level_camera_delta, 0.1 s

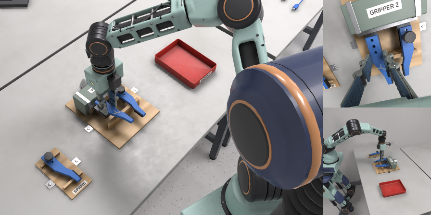R -125 903 667, 0 100 0, 65 0 76, 27. Base. Camera 1845, 4 81 59, 100 -5 0

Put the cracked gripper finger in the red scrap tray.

R500492499500500500490
